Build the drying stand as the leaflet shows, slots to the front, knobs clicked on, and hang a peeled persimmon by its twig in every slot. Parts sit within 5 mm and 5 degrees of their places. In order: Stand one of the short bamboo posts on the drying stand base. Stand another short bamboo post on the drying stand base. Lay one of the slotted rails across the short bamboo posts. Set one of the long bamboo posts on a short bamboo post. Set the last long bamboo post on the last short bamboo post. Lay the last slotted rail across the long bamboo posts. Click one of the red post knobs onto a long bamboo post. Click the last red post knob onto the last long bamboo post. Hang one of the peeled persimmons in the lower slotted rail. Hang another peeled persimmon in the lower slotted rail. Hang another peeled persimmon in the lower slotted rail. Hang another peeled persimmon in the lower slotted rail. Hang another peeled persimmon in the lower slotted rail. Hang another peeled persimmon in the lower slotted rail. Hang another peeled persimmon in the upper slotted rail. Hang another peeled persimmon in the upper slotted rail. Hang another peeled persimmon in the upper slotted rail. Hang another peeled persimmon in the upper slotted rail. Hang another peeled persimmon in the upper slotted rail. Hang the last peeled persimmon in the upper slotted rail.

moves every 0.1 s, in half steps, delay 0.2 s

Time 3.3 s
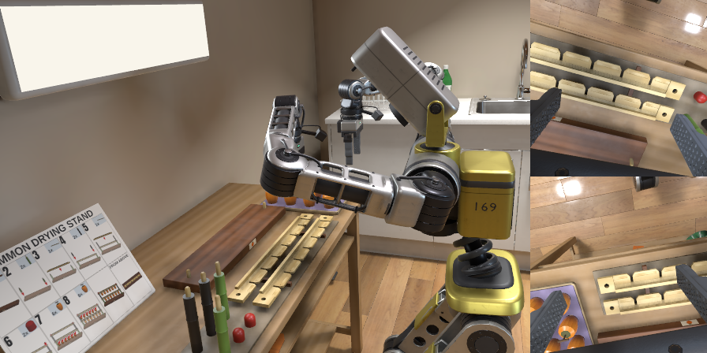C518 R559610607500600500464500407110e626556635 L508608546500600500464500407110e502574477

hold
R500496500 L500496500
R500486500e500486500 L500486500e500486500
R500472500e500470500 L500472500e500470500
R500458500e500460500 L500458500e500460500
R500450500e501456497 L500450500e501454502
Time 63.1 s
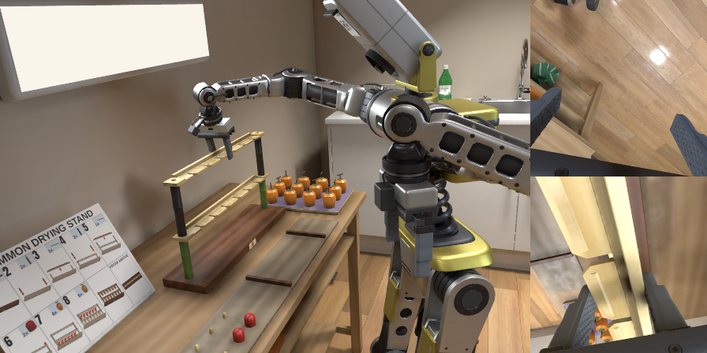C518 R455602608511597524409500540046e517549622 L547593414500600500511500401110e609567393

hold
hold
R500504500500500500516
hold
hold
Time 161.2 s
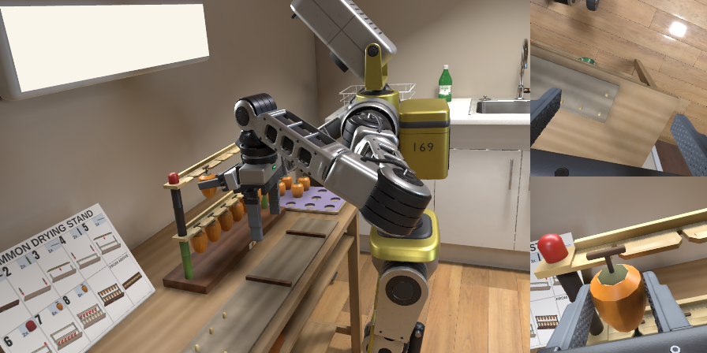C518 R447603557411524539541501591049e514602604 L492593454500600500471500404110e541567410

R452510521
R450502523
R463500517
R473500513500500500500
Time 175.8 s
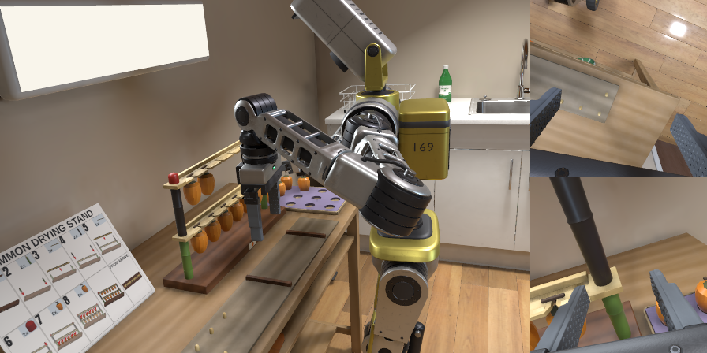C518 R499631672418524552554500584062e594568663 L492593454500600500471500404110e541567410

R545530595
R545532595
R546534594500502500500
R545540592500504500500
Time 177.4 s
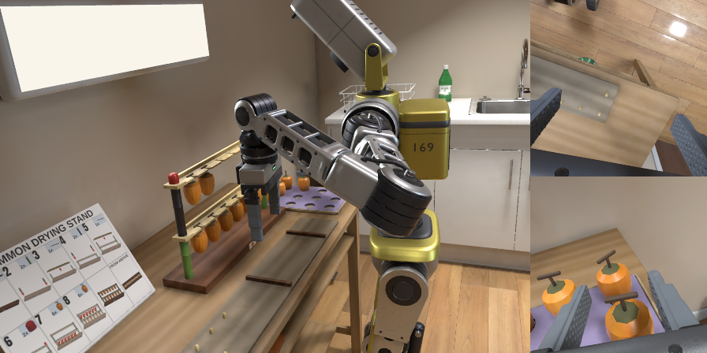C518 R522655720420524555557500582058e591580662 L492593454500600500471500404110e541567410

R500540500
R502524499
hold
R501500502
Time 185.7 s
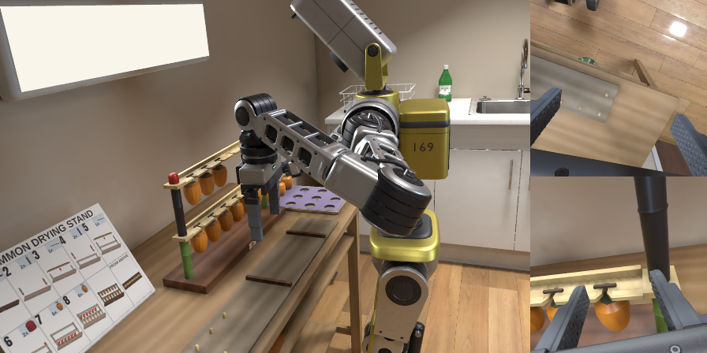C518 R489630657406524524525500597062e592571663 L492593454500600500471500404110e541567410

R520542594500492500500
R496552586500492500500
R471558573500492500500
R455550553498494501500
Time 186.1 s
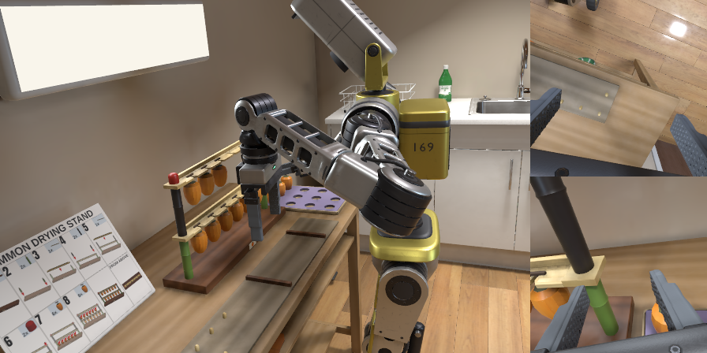C518 R495640681405524517518499598062e592572663 L492593454500600500471500404110e541567410

R457538533498496501500
R471520514500498500500
hold
hold
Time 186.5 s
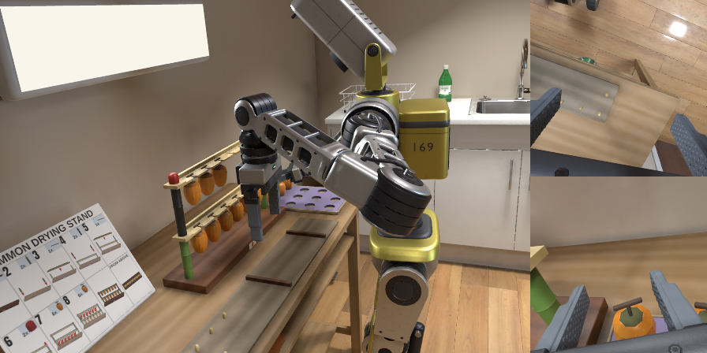C518 R487650691404524512513500599062e583583662 L492593454500600500471500404110e541567410

hold
R500524500500500500497
R501548502e474530493
R500556500
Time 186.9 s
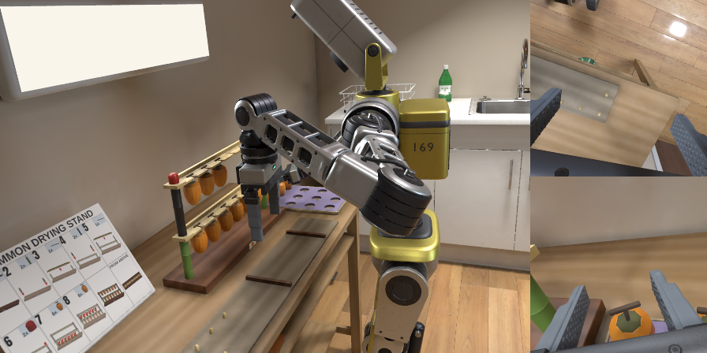C518 R487650691404524513513500599062e583585662 L492593454500600500471500404110e541567410

R498548501
R502548499500502500500
R502540499
R500524500
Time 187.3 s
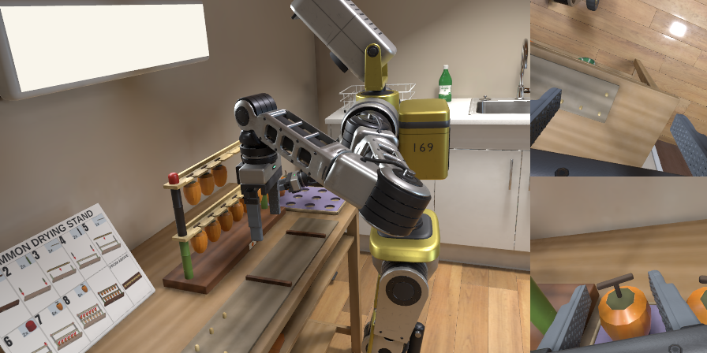C518 R487660691404524512513500599059e578591660 L492593454500600500471500404110e541567410

hold
hold
hold
R500500500500500500497
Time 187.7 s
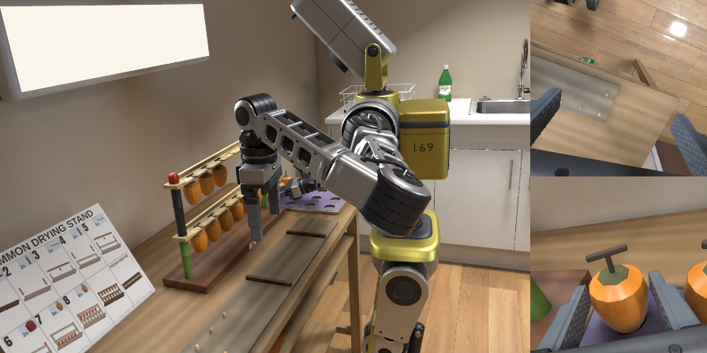C518 R487666691404524513514500599059e575595658 L492593454500600500471500404110e541567410

hold
R500500500500500500497
R500500500500500500497
hold
R500500500500500500497
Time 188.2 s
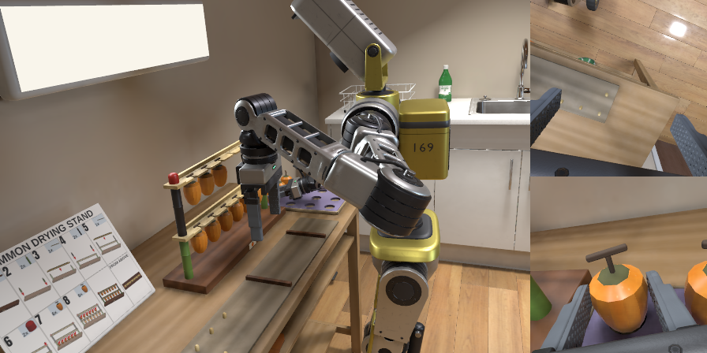C518 R487666691404524513514500599053e575595658 L492593454500600500471500404110e541567410

hold
R500500500500500500497
hold
R500500500500500500497
R502486496
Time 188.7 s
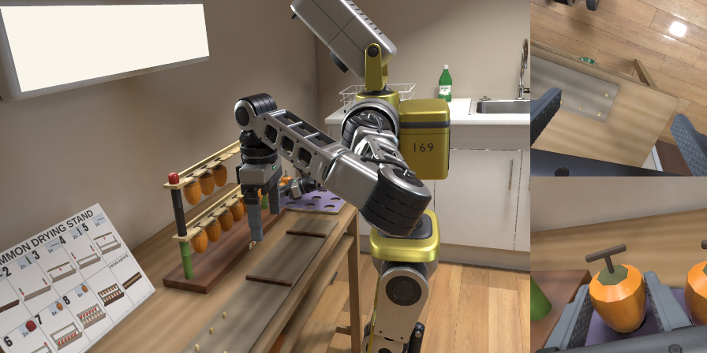C518 R487666691404524513514500599050e575595658 L492593454500600500471500404110e541567410

R505462490500502500497
R513446472500504500500
R526448445500508500500
R532452425500512500497
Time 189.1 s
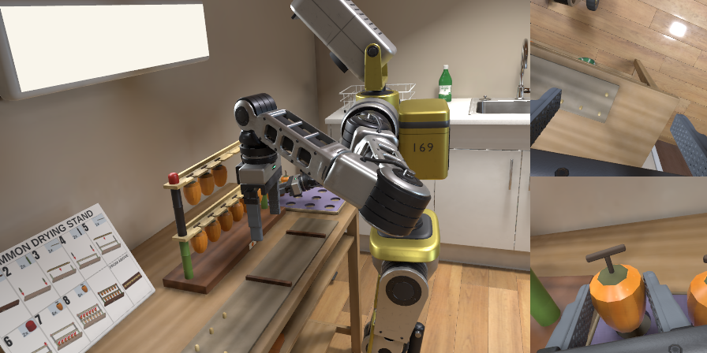C518 R488659688404524515515500599049e581589661 L492593454500600500471500404110e541567410

R530450414500512500500
R518446410501512502500
R503444408501512502500
R486440412500514500500
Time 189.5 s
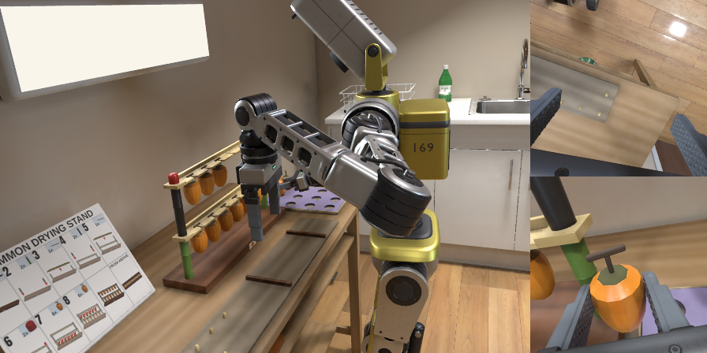C518 R495648670406524524525500597049e590578662 L492593454500600500471500404110e541567410

R475440414500514500500
R467442416500514500500
R461442418501514502500
R458444420500514500500e451546494
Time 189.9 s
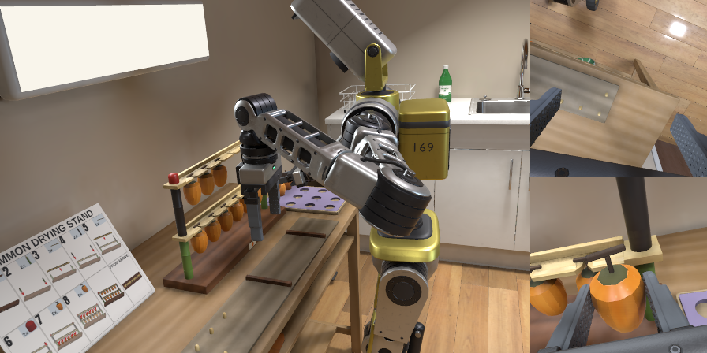C518 R490636652409525534535500594049e589579662 L492593454500600500471500404110e541567410

R456442421500514500500
R454442420501514502500
R454444420501514502500
R454442420500512500500
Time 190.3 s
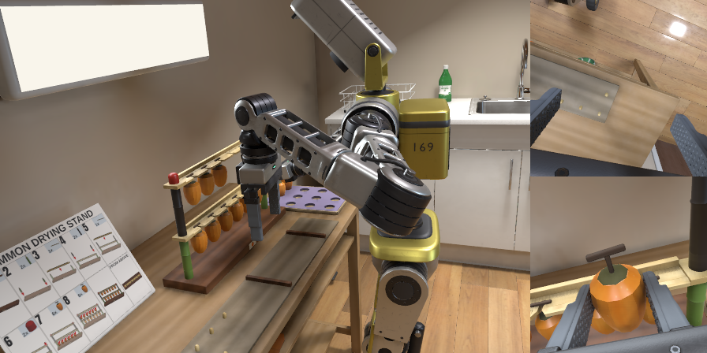C518 R481623634413524544545500589049e577591660 L492593454500600500471500404110e541567410

R456442421500512500500
R462448429500512500500
R468458442500510500500
R478472462501506502500
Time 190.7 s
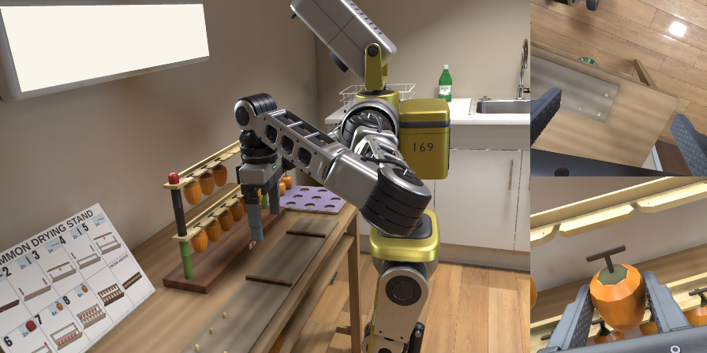C518 R472613619417525551552500585049e561601653 L492593454500600500471500404110e541567410

R490488485
hold
hold
hold
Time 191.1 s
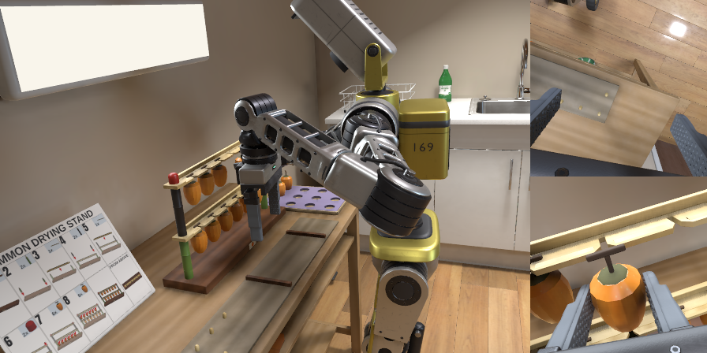C518 R468608613420524554556500583048e548606645 L492593454500600500471500404110e541567410

R483502506
R466504514
R463502517
R468500513
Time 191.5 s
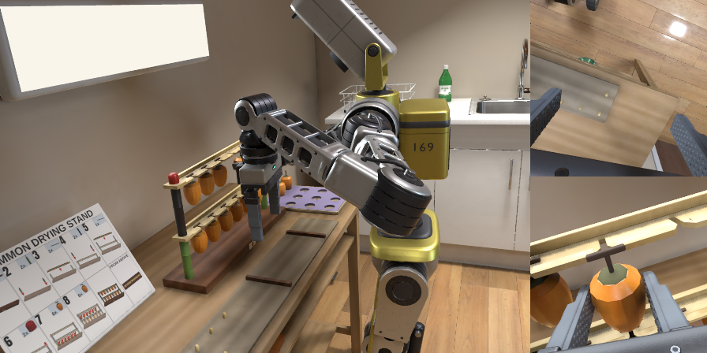C518 R465608614419524554556500583048e548606645 L492593454500600500471500404110e541567410

R472500511
R478502510
R487504506
R495506503
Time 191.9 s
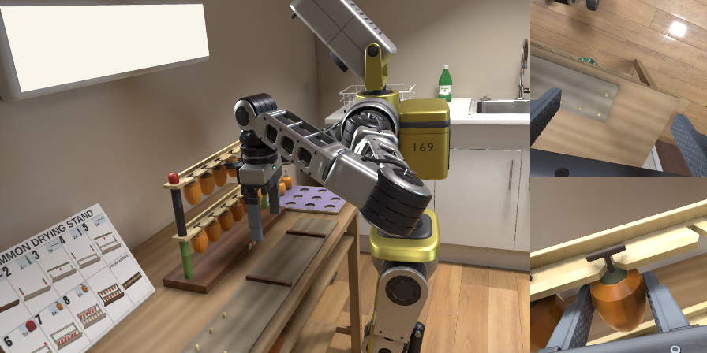C518 R459609617419524554556500583048e546605644 L492593454500600500471500404110e541567410

R498506501
hold
hold
hold
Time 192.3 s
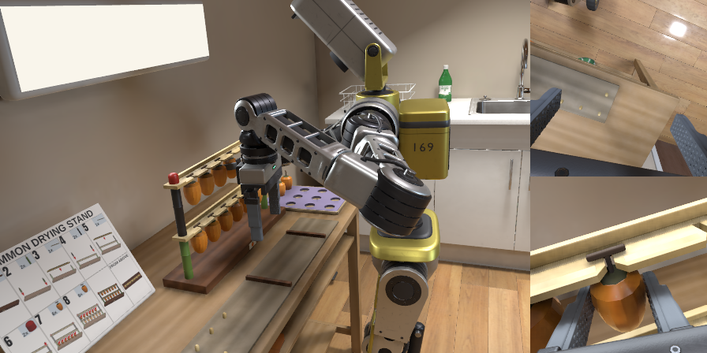C518 R458610617419524554556500583048e546605644 L492593454500600500471500404110e541567410

hold
R502500499500500500514
hold
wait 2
R503500498
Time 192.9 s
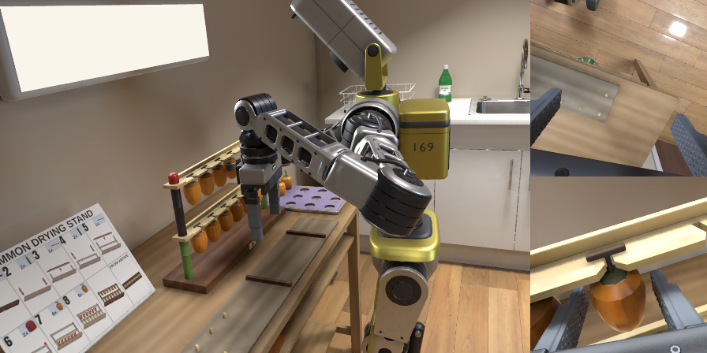C518 R458610617419524554556500583062e546605644 L492593454500600500471500404110e541567410

R527496483
R549492469
R557494478e513502506
R552504500
R545520537500500500500
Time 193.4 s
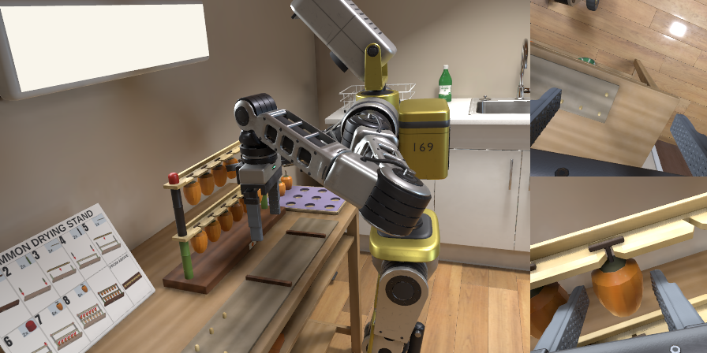C518 R463609614419524554556500583062e547606644 L492593454500600500471500404110e541567410

R543532567
R542536584
R546538589500498500500
R546540589
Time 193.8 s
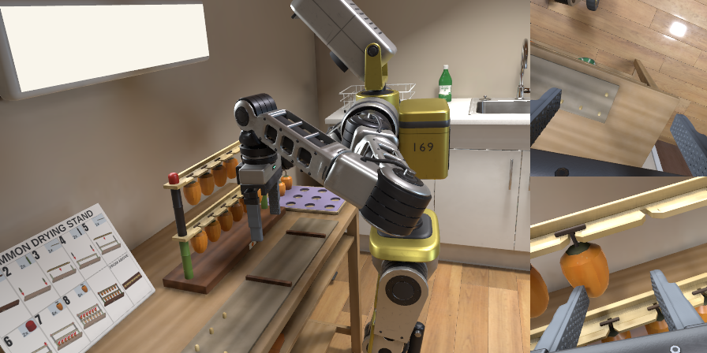C518 R474612620419524554555500583062e558603651 L492593454500600500471500404110e541567410

R546540589
R547540591
R547542591499498498500
R546542589
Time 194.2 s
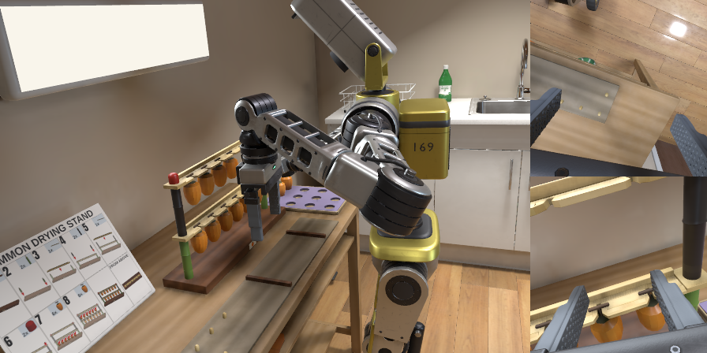C518 R484621640419524553554500584062e578590660 L492593454500600500471500404110e541567410

R544540591
R541540593500500500500
R537540595
R531542596500498500500
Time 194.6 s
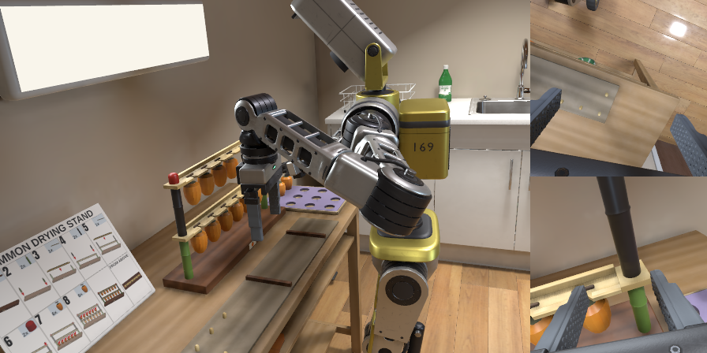C518 R494630660418524552554500584062e590576663 L492593454500600500471500404110e541567410

R521542599
R509540599
R499538598
R490538599500500500500
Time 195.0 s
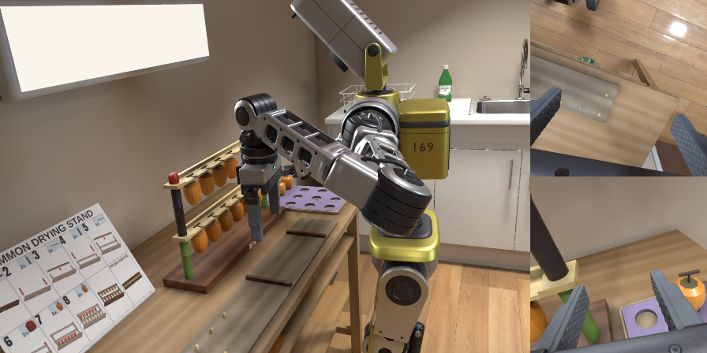C518 R500639681417524551552500585062e593572663 L492593454500600500471500404110e541567410

R481536596
R475528580
R479520559500500500500
R487510532
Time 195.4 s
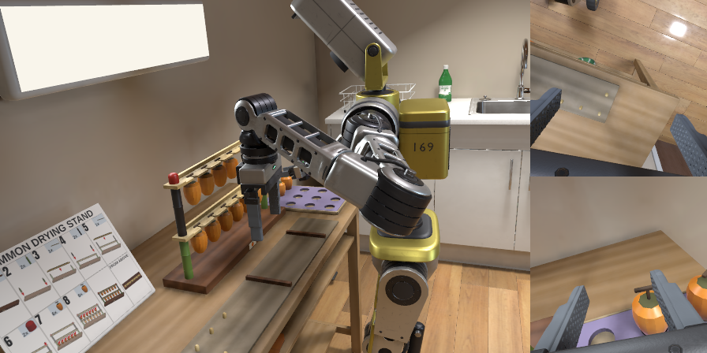C518 R498648704417524551552500585062e588581662 L492593454500600500471500404110e541567410

R495502510
hold
hold
R499524498500500500497e484512498
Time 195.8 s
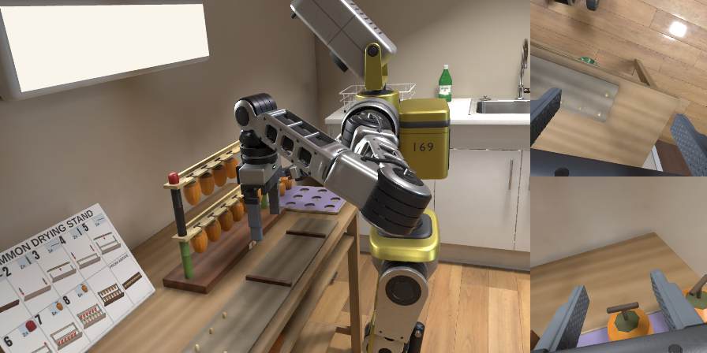C518 R496650710417524550552500586062e586584662 L492593454500600500471500404110e541567410

R499548498500498500500
R499554498
R503550501
R502546499
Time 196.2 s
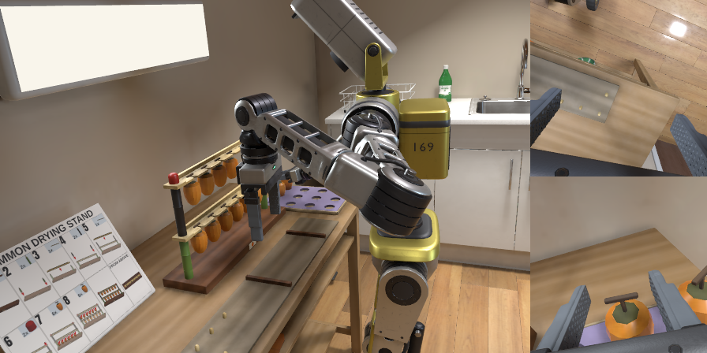C518 R495655710417524550551500586059e583587661 L492593454500600500471500404110e541567410

R500540500
R500524500500500500503
R500508500
R500502500500500500497
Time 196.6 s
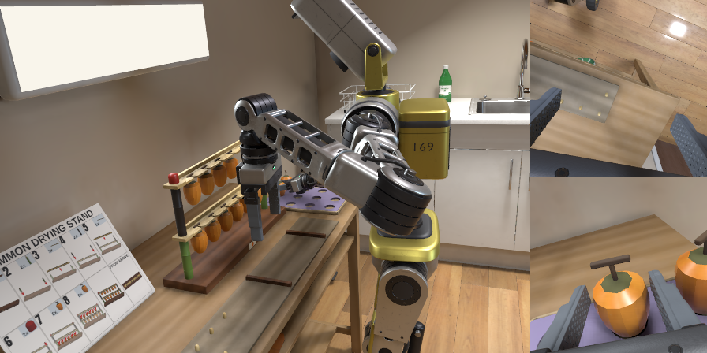C518 R495665710417524549551500586059e578596657 L492593454500600500471500404110e541567410

hold
hold
hold
R500498500500500500497
